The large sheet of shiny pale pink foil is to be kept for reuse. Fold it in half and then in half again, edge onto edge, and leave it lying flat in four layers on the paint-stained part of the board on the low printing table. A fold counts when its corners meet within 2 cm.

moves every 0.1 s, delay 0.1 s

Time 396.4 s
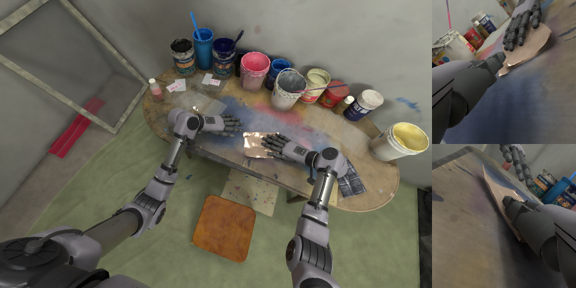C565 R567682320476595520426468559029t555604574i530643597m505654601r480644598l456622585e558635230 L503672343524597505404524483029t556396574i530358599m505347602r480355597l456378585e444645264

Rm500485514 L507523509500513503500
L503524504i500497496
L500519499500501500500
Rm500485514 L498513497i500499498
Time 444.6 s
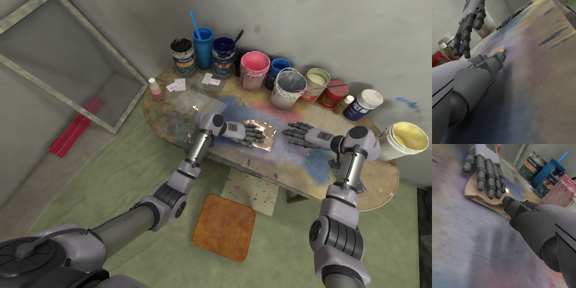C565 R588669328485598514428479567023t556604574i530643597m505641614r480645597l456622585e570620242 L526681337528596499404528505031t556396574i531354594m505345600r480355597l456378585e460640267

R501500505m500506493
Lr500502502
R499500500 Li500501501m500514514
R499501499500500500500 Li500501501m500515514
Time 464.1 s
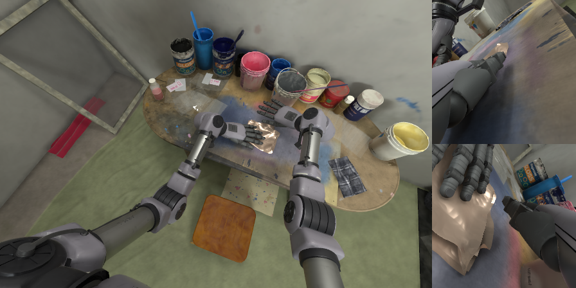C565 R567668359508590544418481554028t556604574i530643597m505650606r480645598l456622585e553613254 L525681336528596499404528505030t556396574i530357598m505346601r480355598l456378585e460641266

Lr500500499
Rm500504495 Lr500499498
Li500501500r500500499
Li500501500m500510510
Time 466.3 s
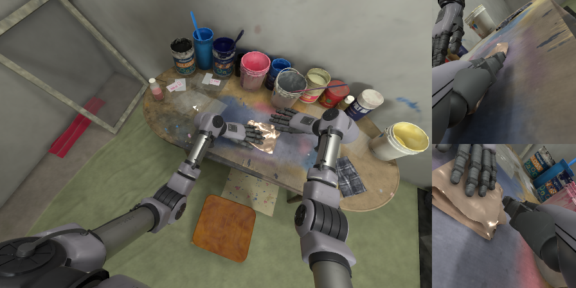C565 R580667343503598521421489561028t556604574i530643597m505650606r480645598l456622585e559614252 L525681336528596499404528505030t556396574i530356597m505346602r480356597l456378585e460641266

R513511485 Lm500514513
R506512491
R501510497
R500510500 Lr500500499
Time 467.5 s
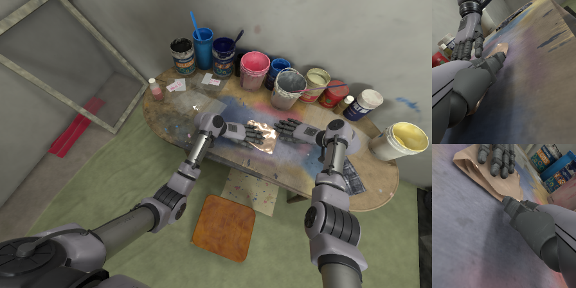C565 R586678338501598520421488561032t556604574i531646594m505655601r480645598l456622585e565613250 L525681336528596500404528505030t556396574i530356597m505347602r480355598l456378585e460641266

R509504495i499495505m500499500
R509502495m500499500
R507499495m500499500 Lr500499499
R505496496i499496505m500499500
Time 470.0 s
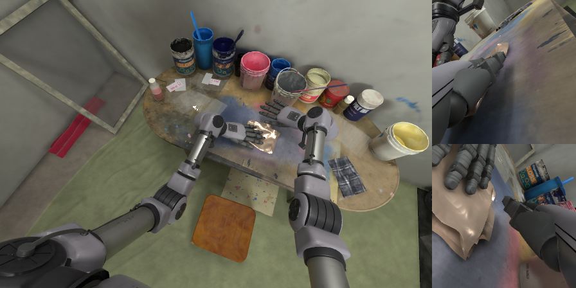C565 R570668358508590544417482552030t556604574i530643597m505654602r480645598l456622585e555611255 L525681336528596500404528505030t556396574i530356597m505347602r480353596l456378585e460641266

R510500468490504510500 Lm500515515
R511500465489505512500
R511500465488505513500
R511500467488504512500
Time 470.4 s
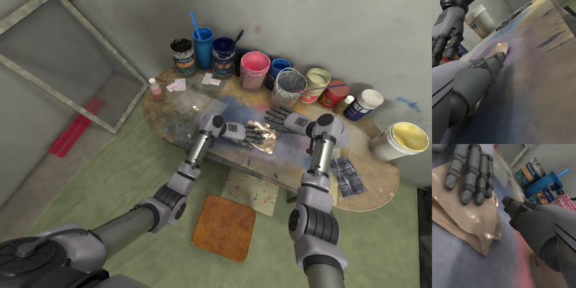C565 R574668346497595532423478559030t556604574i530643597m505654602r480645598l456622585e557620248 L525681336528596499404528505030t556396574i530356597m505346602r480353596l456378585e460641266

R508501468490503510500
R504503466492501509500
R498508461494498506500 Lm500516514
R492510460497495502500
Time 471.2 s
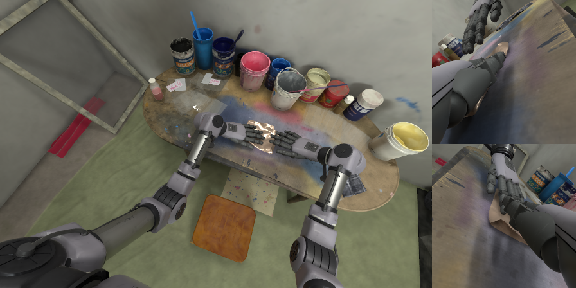C565 R573672316482597516425476562030t556604574i530643597m505654602r480645598l456622585e560636229 L525681336528596499404528505030t556396574i530356597m505347602r480353596l456378585e460641266

R499519499 L497507499
R499518500 L496508499m500515514
R499518499 L493508500
R500516499 L490508501
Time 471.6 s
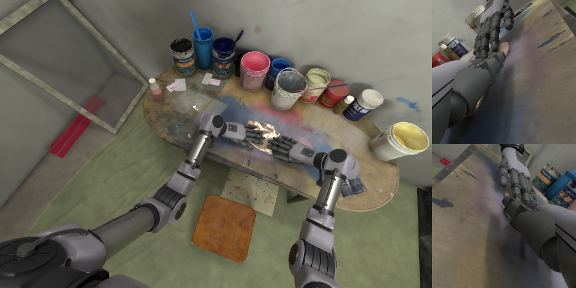C565 R573679315481597515424476561030t556604574i530643597m505654602r480645598l456622585e560636228 L525681336528596500404528505030t556396574i530356597m505347602r480353596l456378585e460641266

R501512498 L485507503
R501509497m500496505 L480507505
R501507496i499496504m500494507r500497504 L476507507i500501500m500517515
R503506495i499495506m500493508r501496505 L476507507
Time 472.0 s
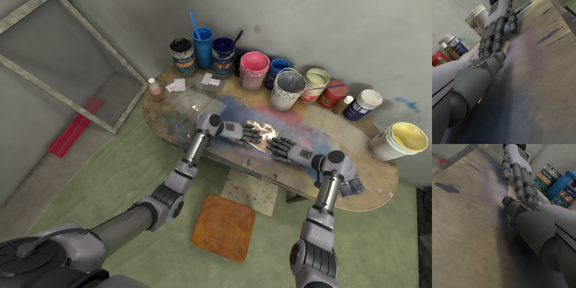C565 R573682315480596517424474560033t556604574i531647593m505658596r480648594l456622585e560636228 L522681338528596499404528505031t556396574i530356596m505345601r480353596l456378585e457641267

R504506494i499494507m500492509r501495506 L477507506i500502501m500518516
R504506494m500491510 L477507506i500502502m500518517
R504506494i499493508m500491511r501494506 L477507506
R504507494m500490511r501494506 L477507506i500502503m500519517
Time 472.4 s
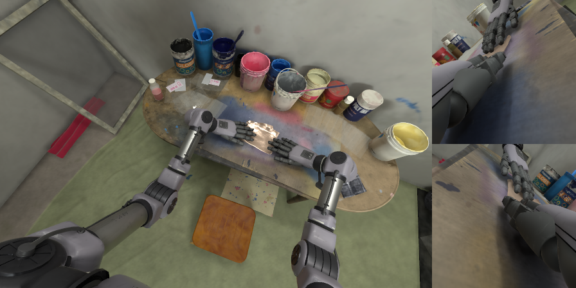C565 R574682315479596518424473560032t556604574i531646594m505657597r480647595l456622585e561636227 L515681341528596499404528506031t556396574i530356595m505345600r480353596l456378585e452641270

R504507493i499493508m500490512 L477507506m500520518
R505506492i499493508m500489512r501494506 L477506506i500502503
R506506492i499493508m500489512 L477506505i500503504m500520518
R506505492i499493508m500488512r501495506 L478505504
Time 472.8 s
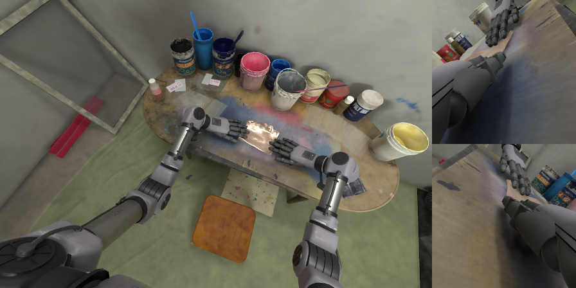C565 R575682315479596518424473559031t556604574i530644595m505656599r480645597l456622585e562636226 L508681344528596500404528506030t556396574i530356596m505345600r480353595l456378585e446641272

R507500492i499493508m500488512r501494506 L479501504m500520518
R507496492r501495505 L481496503
R508492493m500490510r500497503 L484492502
R509488493i500498502m500493508 L487488502i500499499m500516513
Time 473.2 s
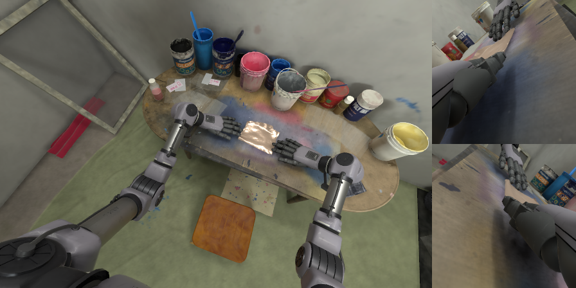C565 R578680313480596517425473560027t556604574i530640601m505651604r480640602l456622585e564636226 L501680347527596499404527505026t556396574i530358599m505351607r480353595l456378585e441640275

R509481496i500502497m500496505r500504497 L490483503i500498498m500514510
R507476500i501505495m500502498r499505495 L492477504m500509506
R508477513499502500500i501505494m500507492r499505495 L494475510500498501500m500497498
R512483524499505500500m500508491 L494478515500497500500m500486490
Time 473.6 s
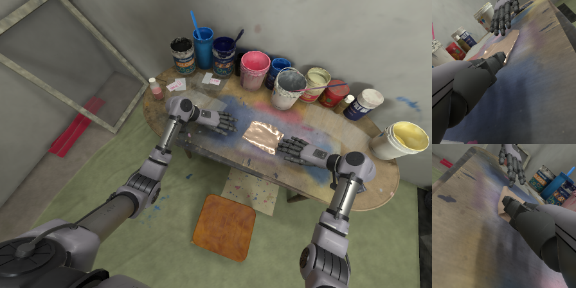C565 R582673312481597516424475561024t556604574i530640601m505645611r480642601l456622585e567635226 L497673348525597499403525504019t556396574i530357597m505368620r480353595l456378585e438640277

R514490534500507500500 L496485518500497499500m500485488
R514497537500507500500 L497492518500497499500m500488489
R512501533500506500500 L497496516500497500500m500492492
R510502527501505499500 L498497513500497500500m500494494
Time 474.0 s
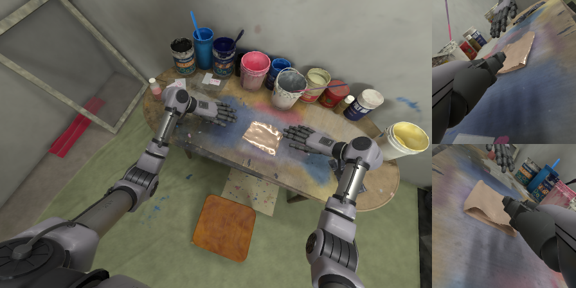C565 R587668324482597516430476567029t556604574i530643597m505653603r480645598l456622585e569626236 L495666355526597500403526500027t556396574i530357597m505352608r480353595l456378585e437636281

R506502516501504499500 L499498507
R502501505
hold
hold
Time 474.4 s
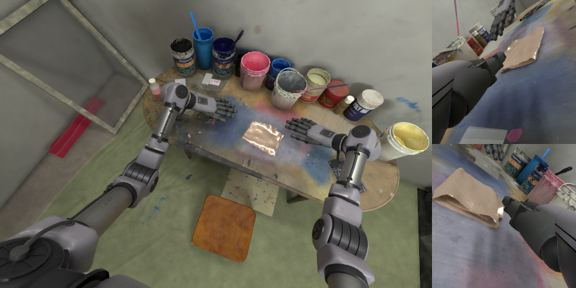C565 R590668332483597518434476571029t556604574i530643597m505653602r480645598l456622585e571618243 L495665359526597501403526498030t556396574i530357597m505346602r480353595l456378585e437635284

hold
hold
R500500501
R500499501
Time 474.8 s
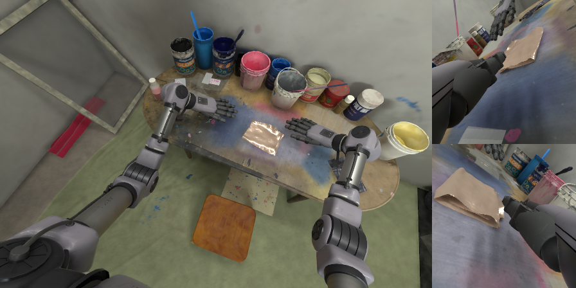C565 R590668331483597518434476571029t556604574i530643597m505653602r480645598l456622585e571619243 L495665358526597501403526498030t556396574i530357597m505346602r480353595l456378585e437635284

R500499501 L500501500
hold
hold
hold
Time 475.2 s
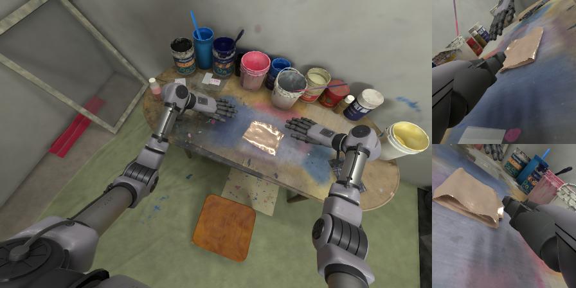C565 R590668332483597518434476571029t556604574i530643597m505653602r480645598l456622585e571618243 L495665359526597501403526498030t556396574i530357597m505346602r480353595l456378585e437635284

R502492495500503500500 L492491498500498500500
R505482489500506500500 L483481496500496500500
R506475483500509500500 L474475494500495500500
R505472480500510500500 L471473493499495501500
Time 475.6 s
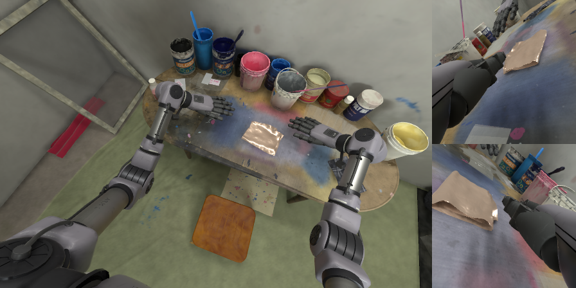C565 R591663329485597519438476574029t556604574i530643597m505653602r480645598l456622585e570622239 L490660358526597502404526494030t556396574i530357597m505346602r480353595l456378585e433635283

R507470481500510500500 L471471494499494501500
R507472483499509501500 L475473495500495501500
R507475486499508501500 L479477496500496500500
R504482490500506500500 L485483497499497500500
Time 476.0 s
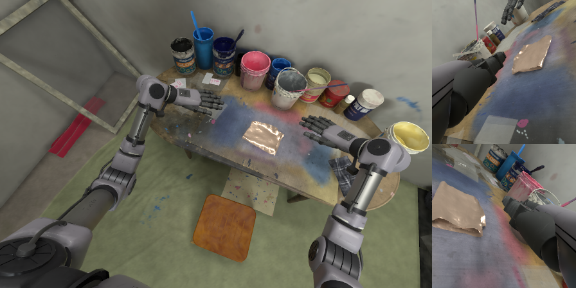C565 R594651321487597521449476583029t556604574i530643597m505653602r480645598l456622585e571630230 L479648355524597504404524487030t556396574i530357597m505346602r480353595l456378585e420635282

R502490494 L491491498499498500500
hold
L500500500
hold
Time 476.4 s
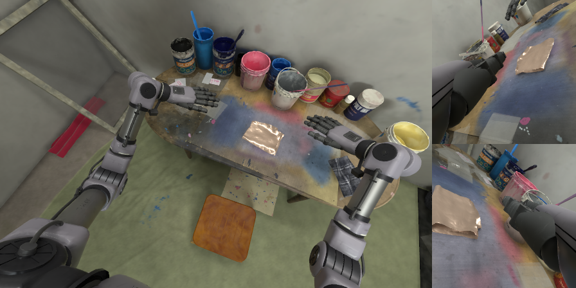C565 R595647319488597521452476585029t556604574i530643597m505653602r480645598l456622585e572631227 L475645355524597504404524484030t556396574i530357597m505346602r480353595l456378585e413633282

hold
hold
hold
hold
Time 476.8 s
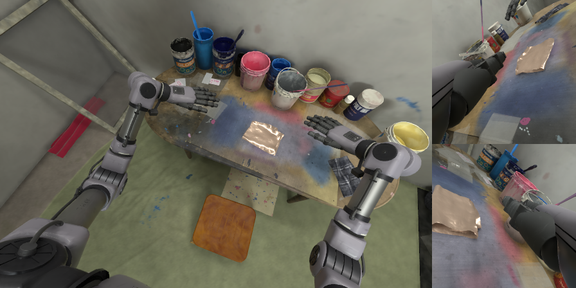C565 R595647319488597521452476584029t556604574i530643597m505653602r480645598l456622585e572631227 L475645355524597504404524484030t556396574i530357597m505346602r480353595l456378585e413633282

hold
hold
hold
hold
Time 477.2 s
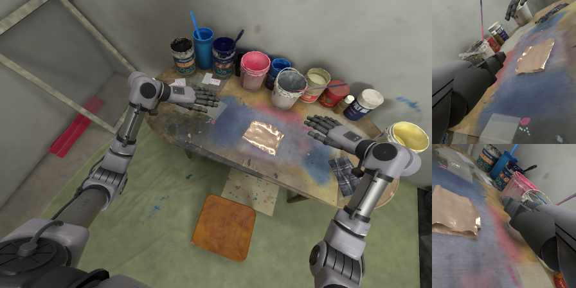C565 R595647319488597521452476584029t556604574i530643597m505653602r480645598l456622585e572631227 L475645355524597504404524484030t556396574i530357597m505346602r480353595l456378585e413633282

done
